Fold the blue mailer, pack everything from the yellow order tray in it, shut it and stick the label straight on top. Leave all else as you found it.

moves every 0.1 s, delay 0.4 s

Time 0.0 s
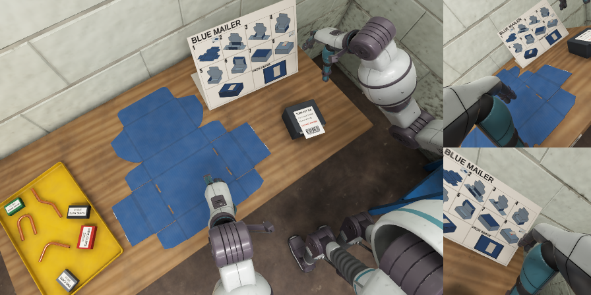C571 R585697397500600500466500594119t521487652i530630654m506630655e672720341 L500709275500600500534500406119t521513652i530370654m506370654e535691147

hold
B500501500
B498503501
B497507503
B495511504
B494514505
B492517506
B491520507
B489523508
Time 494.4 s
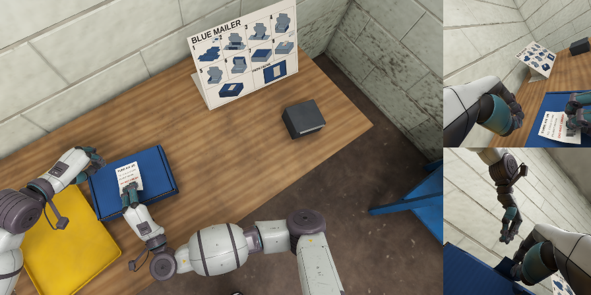C571 R427716287464540584483409537000t522551652i529566654m506565654e565716253 L404699304512595529463531413000t521446652i531435654m506439653e344674163

L522526504
L523526504
L519524502
L514519502
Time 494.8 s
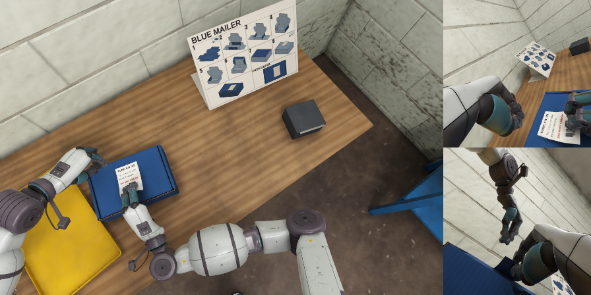C571 R427716287464541584483409537000t522551652i529566654m506565654e565716253 L406700304512595529463531413000t521446652i531435654m506439653e345675163

L510516502
L508515502
L505512501
L503509500
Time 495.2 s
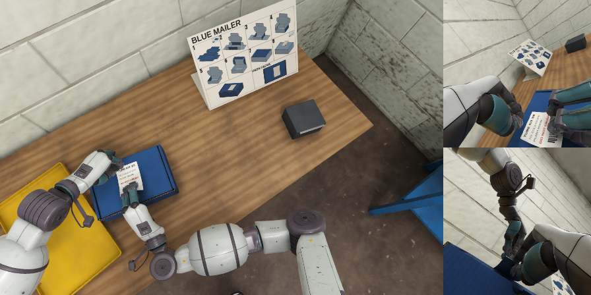C571 R427717287464541584483409537000t522551652i529566654m506565654e565716253 L415712306512595529463531412000t521446652i532435654m506439653e350683166

L501507500
L500506500
hold
L500505501
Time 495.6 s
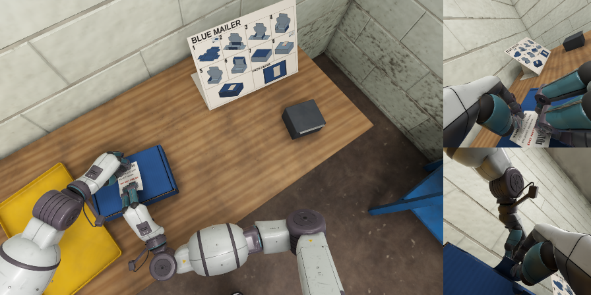C571 R427717287464541584483409537000t522551652i529566654m506565654e565716253 L418718306512595529463531412000t521446652i532435654m506439653e352686166

hold
Rt500517493
Rt500513495i500491497m500494497
R500499500t500504499i500497499m500498499
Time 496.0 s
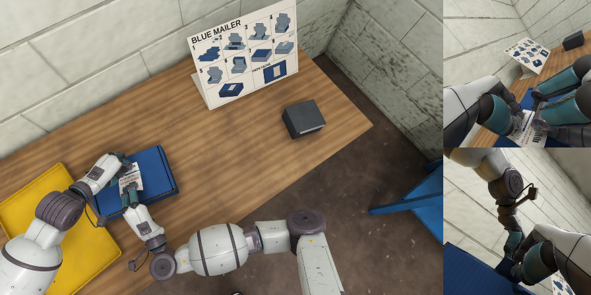C571 R427716287464540584483409537000t522551653i529566654m506565654e565716253 L418719306512595529463531413000t521445652i532435654m506439653e352687166

R500498501t500499500i500501500m500501500
R500497500
R501496499t500501500i500499500m500499500
R502497495t500501500i500500499m501500500
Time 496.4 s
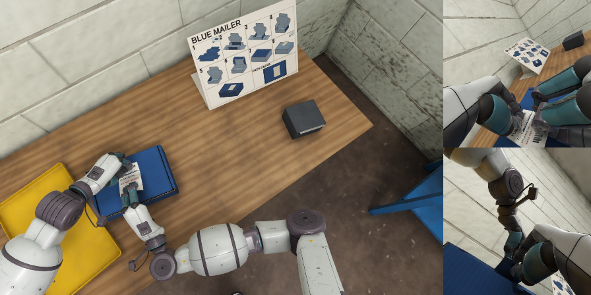C571 R427717287464541584483409537000t522551652i530566654m506565654e565716253 L419719306512595529463531413000t521445652i532435654m506439653e352687166

R504497491t500501499i500502500m500502500
R506497486t500498499i500506500m500506500e504501498
R507497484t500495498i500508501m500509500
R507497483t499495498m500508500
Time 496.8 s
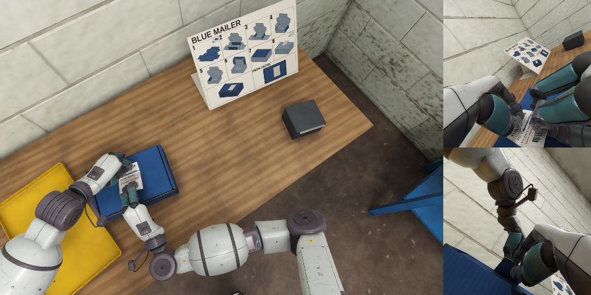C571 R427716287464541584483409537000t522548653i530567654m506566654e565716253 L419719306512595529463531413000t521445652i532435654m506439653e352687166

R509497484t499500498i500501500m500502500
R516494489t499498499i500502500m500502500
R522491495t500496500i500504500m500503500e520494502
R526487499t500491500i500508500m500508500
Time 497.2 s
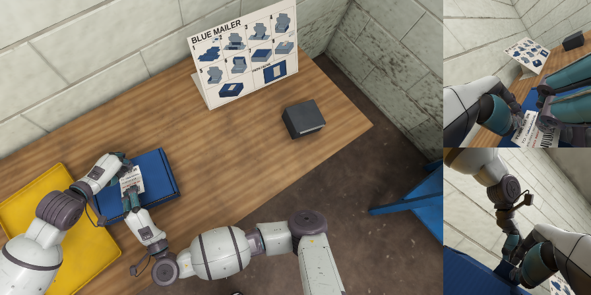C571 R429715283464540584483409537009t522542654i530571654m506571654e567717252 L419719306512595529463531413000t522445652i532435654m506439653e352687167

R527486501t500493501i500504500m500504500
R530486504t500491500i500505500m500505500e530486503
R533487507t500493501m500503500
R536488514t500491500i500507500m500507500e538478504
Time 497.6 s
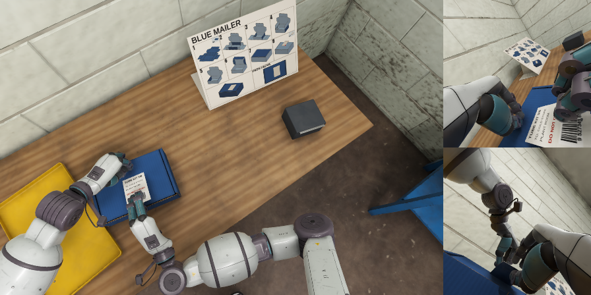C571 R436712278464541584483409537015t521539652i530575654m506575654e572717250 L419719306512595529463531413000t522445651i532434654m506439653e352687167

R538490519t500495500i500504500m500504500
R539489521t501493500i500506500m500506500e542471503
R539490520
R538491520t501493500i500506500m500506500e541468499
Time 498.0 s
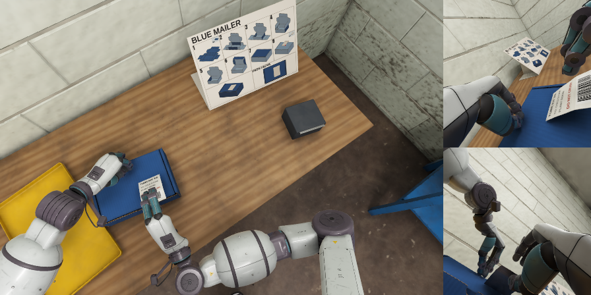C571 R449706279464541584483409537032t521529652i530582654m506582654e586711252 L419719306512595529463531413000t522445651i532435654m506439653e352687166

R538492519t500496500i500504500
R537491519t500494500i500506500m500506500
R537491520t500497500i500503500e537464494
R538489521t500495500i500506500m500506500
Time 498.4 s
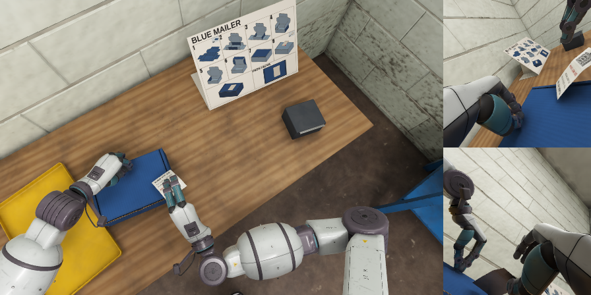C571 R466701287464541584483409537046t522522653i530588654m506588654e604699252 L419719306512595529463531413000t522445651i532435654m506439653e352687166

R535489519t500493500i500507500m500507500
R521494511t500489500i500510500m500510500
R507498505t500487500i500511500m500510500
hold
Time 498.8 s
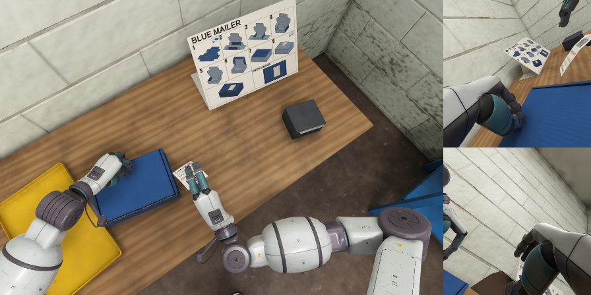C571 R484696296464540584483409537059t522515653i530594654m506595654e625679249 L419719306512595529463531413000t522445651i532435654m506439653e352686166

Rt500495500i500504500
Rt500499500
Rt500502500
R500501501t500503500
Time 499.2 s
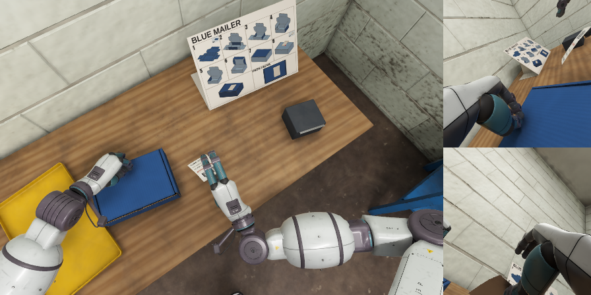C571 R492694300464541584483409537079t521505653i530604654m506605654e630674247 L419719306512595529463531413000t521445651i532435654m506439653e352686166

Rt500504500
R500501501t500504500
Rt500504501
Rt500503501
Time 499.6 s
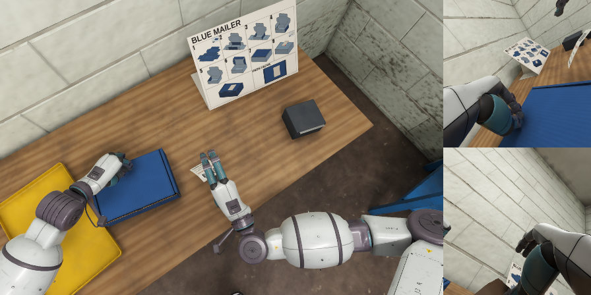C571 R492694300464540584483409537086t521501653i530608654m506608654e630674247 L419719306512595529463531413000t521445651i532435654m506439653e352686166

Rt500503501
hold
hold
hold
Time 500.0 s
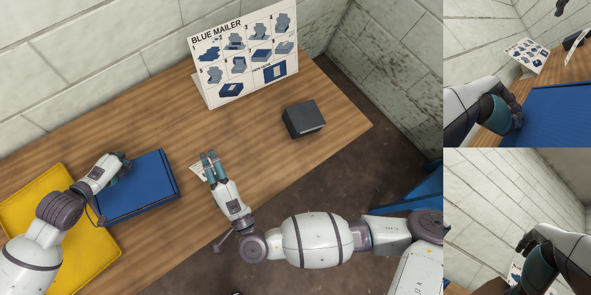C571 R492694300464540584483409537082t522506653i530608654m506608654e630674247 L419719306512595529463531413000t521445651i532435654m506439653e352686166

hold
R490498500500501499500t500498499i500497500m500497500 L499498500
R481496499501502499500t500502500i500496500m500498500e481515512 L498492500
R476494498501502498500t500509500i500492500m500497500 L497487500e495492501
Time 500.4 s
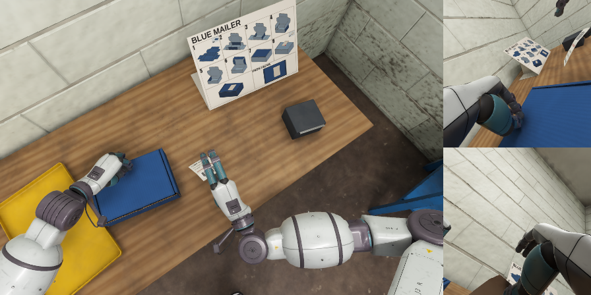C571 R492694300464540584483409537079t522508654i530608654m506608654e630674247 L419719306512595529463531413000t521445651i532434654m506439653e352686166

R476494497501503498500t500512500i500493500m500497500 L497485499500501500500
R476495496501503498500t500516499i500491500m500496499 L494483496502504499500
R475500495501502498500t500510499 L490484492503508498500
R473501496501502498500t500508500i500495500m500497500 L484482490504512497500
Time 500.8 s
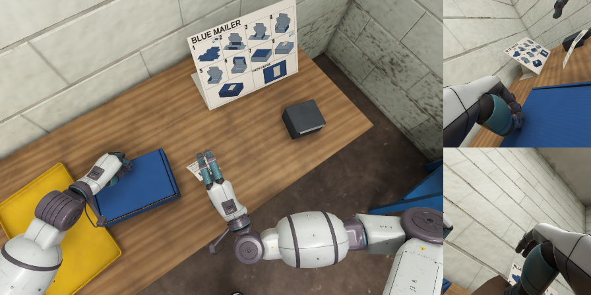C571 R488693300466540585483408537078t522508653i530606654m506606654e626677250 L419717306512595529463531413000t521445651i532435654m506439653e352686167

R472503496500502498500t500501500i500499500m500499500e468521509 L482482490505514496500
R473504496500502498500t500502500i500499500 L482482490505514495500
R473504496501502499500t500499500i500501500 L483482490505513495500
R473503495501502499500t500501500i500499500e467518506 L483482491505513496500
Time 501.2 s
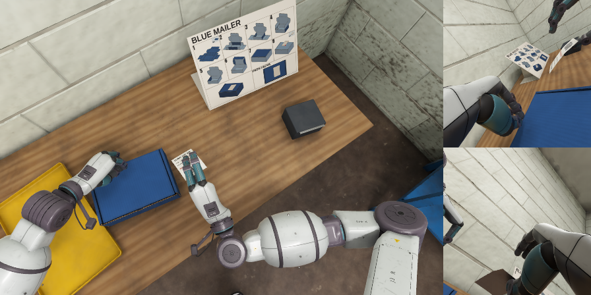C571 R478692298470540587481409536056t522523653i530596654m506602654e614686254 L416711305514594530458534416000t521445651i532435654m506439653e348681165

R472503494501502498500t500499500i500501500 L485483491504513496500
R472503494501502498500t500501500i500499500 L490489495503509497500
R472504495501502498500t500499500i500501500e466515503
R472503495501502498500t500501500i500499500
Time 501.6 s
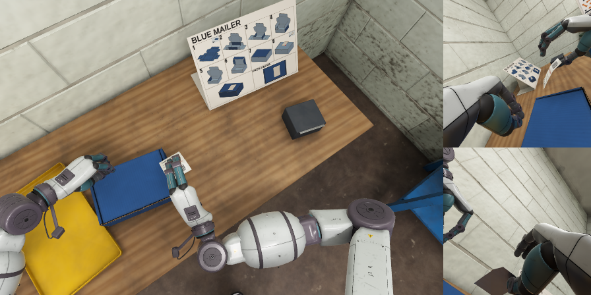C571 R465693297474540588480409536052t522525653i530595654m506601654e597697258 L408702300527590534443543430000t521445651i532435654m506439653e344676158

R473503495500502498500t500499500i500501500
R475504494500502499500t500501500i500499500e470511501
R478503494t500499500i500501500
R480504495500501499500t500501500i500499500
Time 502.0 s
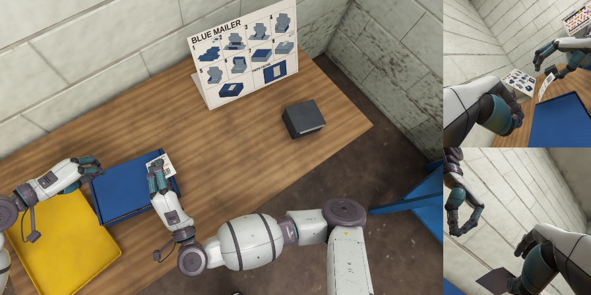C571 R454694295478540589479409535052t522525653i530595654m506601654e586703259 L405698298533588534438548438000t521445651i532435654m506439653e344678157

R481505495t500499500i500501500
R481504495t500501500i500499500e479506500
R481504494501500500500t500499500i500501500
R481504495501501499500t500501500i500499500
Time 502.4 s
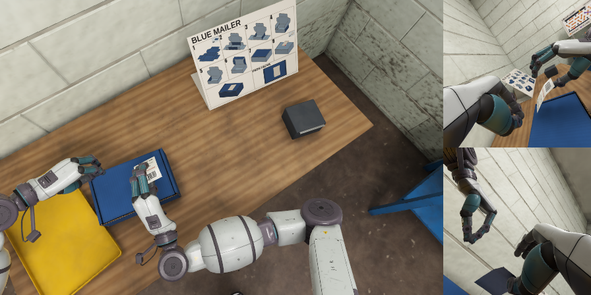C571 R443695292481539590478409535052t522525653i530595654m506601654e573708260 L405698298533588534438547438000t521445651i532435654m506439653e344677157

R481504495t500499500i500501500
R481504495t500501500i500499500e479504499
R482504494t500503500i500499500m500499500
R489502497t501516497i500485498m500486499
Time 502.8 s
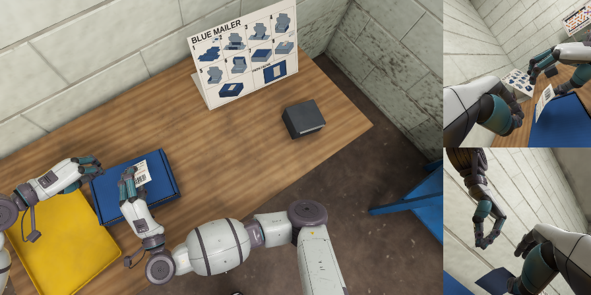C571 R435697290482539590478409535052t522525653i530595654m506601654e563711259 L405698298533588534438547438000t521445651i532435654m506439653e344678157

R496501499
R500500500500500500500t501514497i500486498m500486499
Rt500510497i500491498m500490499
Rt500508498i500492498m500492499
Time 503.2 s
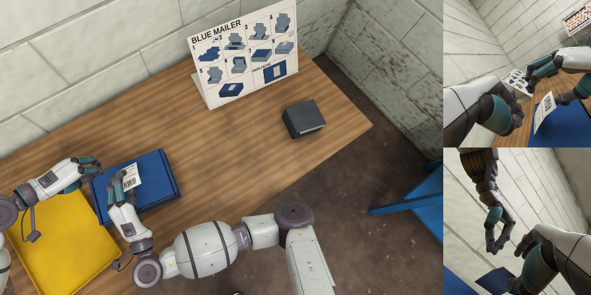C571 R426699288484539591477409535050t522527653i530594654m506601654e553714258 L405698298533588534438547438000t521445651i532435654m506439653e344678157

Rt500506499i500494499m500494500
Rt500505500i500495500m500495500
Rt498484505i500510504m500503503 L499500499
Rt498480505m500504502
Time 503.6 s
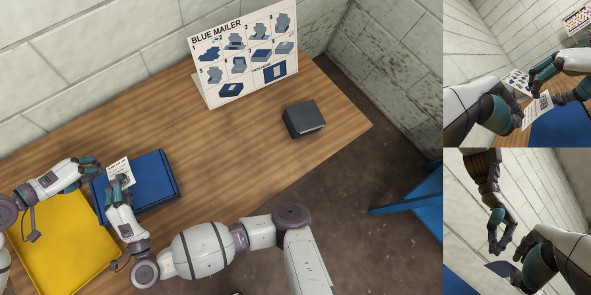C571 R426699288484539591477409535015t523544649i530577652m506583652e553714258 L405698298533588534438547438000t521445651i532435654m506439653e344678157

Rt498478505
Rt499487502m500502500
hold
hold
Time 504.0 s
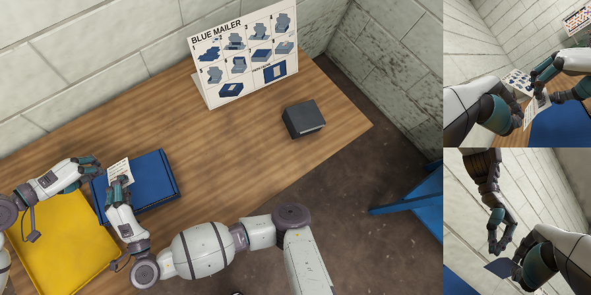C571 R426699288484539591477409535016t522542651i530577653m506580654e553714258 L405698298533588534438547438000t521445651i532435654m506439653e344678157

R500500499t500501500
Rt501503499
Rt501505499
Rt501505499
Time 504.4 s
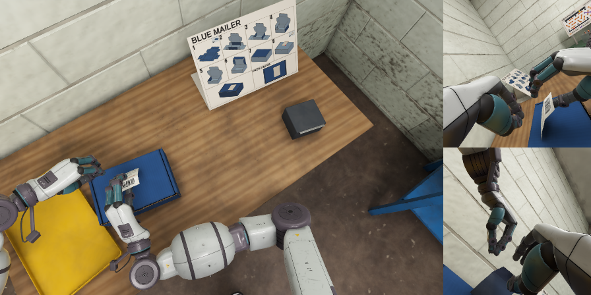C571 R426699288484539591477409535038t520525655i530583655m506583654e553714258 L405698298533588534438548438000t521445651i532435654m506439653e344678157

Rt501505499
Rt500504499
Rt500504500
hold
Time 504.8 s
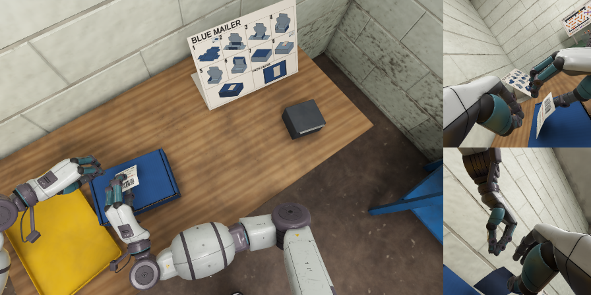C571 R426699288484539591477409535036t521527654i530583655m506583654e553714257 L405698298533588534438548438000t521445651i532435654m506439653e344678157

Rt500502500
hold
hold
R500501500500502501500
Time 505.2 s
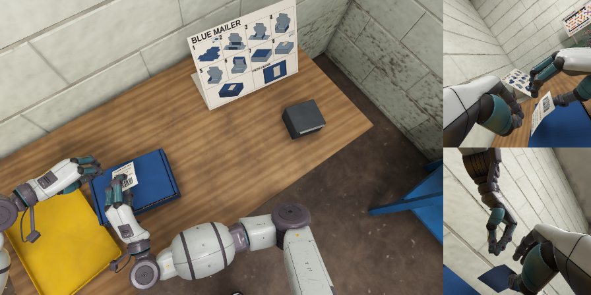C571 R426699288484539591477409535031t521532653i530583655m506583654e553714257 L405698298533588534438548438000t521445651i532435654m506439653e344678157

R500503500499504502500
R500505499499505502500t500499500
R500505499499505502500 L500500500
R500505499499504502500t499499500
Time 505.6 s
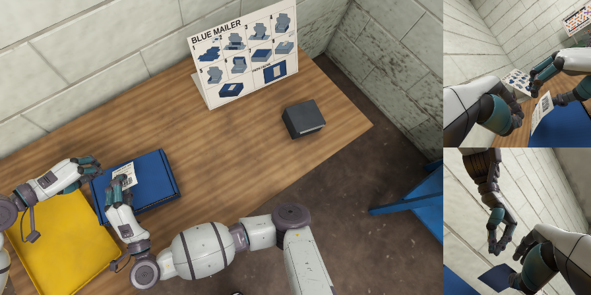C571 R426699288484539591477409535029t522534653i530583655m506583654e553714257 L405698298533588534438548438000t521445651i532435654m506439653e344678157

R500504499499503501500
R500505499t499499500e497500499
R500505499500501500500
R501505499
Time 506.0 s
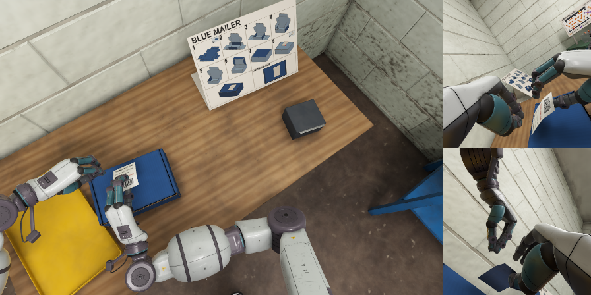C571 R426701287488540591482409538029t522533653i530583655m506583654e550717255 L405698298533588534438547438000t521445651i532435654m506439653e344678157

R501505498
R501503499t500500501
hold
Rt501500500
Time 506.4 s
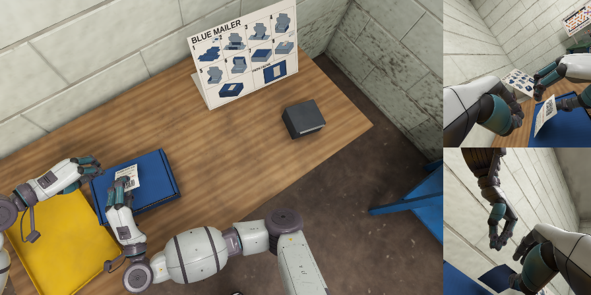C571 R426703287490540591484409539030t521533653i530583655m506583654e548717254 L405698298533588534438548438000t521445651i532435654m506439653e344677157

Rt501500500
hold
hold
hold
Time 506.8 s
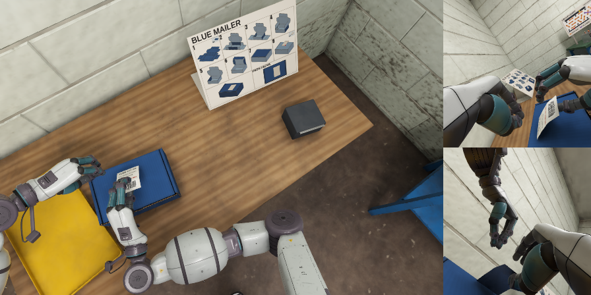C571 R427704287491540591485409539030t521532654i530583655m506583654e548718253 L405698298533588534438548438000t521445651i532435654m506439653e344678157

hold
hold
R500502499t500501499 L504505502500501500500
R500505498500499500500 L509509503
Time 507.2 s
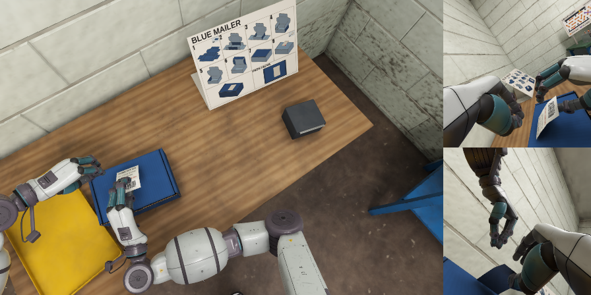C571 R427704287491540591484409539031t522532654i530583655m506583654e548718253 L405698298533588534438548438000t521445651i532435654m506439653e344678157

R500506498 L511512504501501499500e504505505
R501505499 L511511505501502499500
R501505498 L510511504
R501506498500499500500 L509511504501501499500
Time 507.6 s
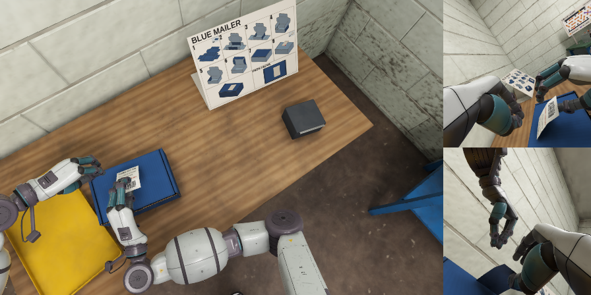C571 R427705286491540591485409539030t522532654i530583655m506583654e548718253 L405698298534588534437548438000t521445651i532435654m506439653e345678158

R501506498 L509511504501501499500
R501506498t500499501 L510511505501502499500
R501505498 L509510504
R501505498 L508510503
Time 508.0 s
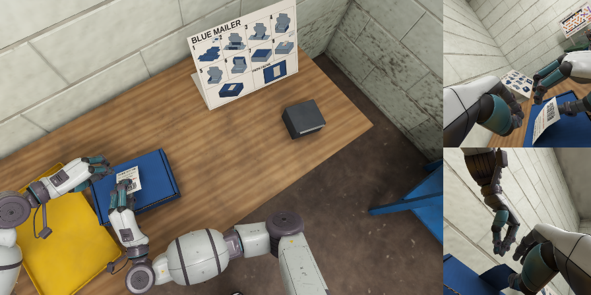C571 R427707286490540591484409539030t522533653i530583655m506583654e549719252 L410703300535587533437549440000t521445651i532435654m506439653e347681160

R500506498e500500501 L508510502
R500506499 L508510502
R500506500 L508510503
R501505500 L507509503
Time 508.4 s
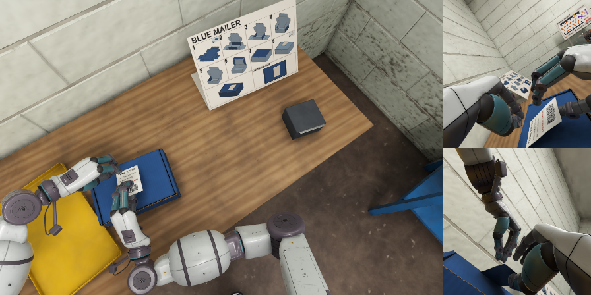C571 R427710285489540591484409538031t521532654i530583655m506583654e551720251 L415709302537586534436550442000t521445651i532435654m506439653e350685162

L505506502
R500501500t500501499
hold
hold
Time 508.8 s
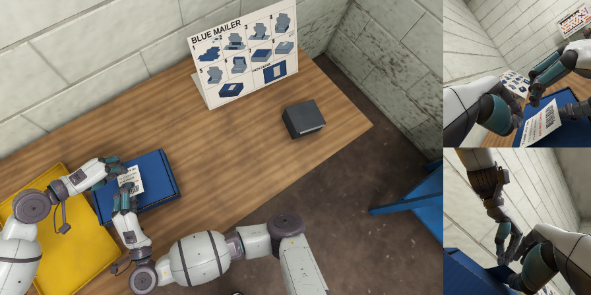C571 R427712284489540591484409538031t521532654i530583655m506583654e551720251 L418712303537586534436550442000t521445651i532435654m506439653e351687163

hold
Rt499500500 L502501500495502504500
L503503499490504509500
L503503500488505511500e495475525
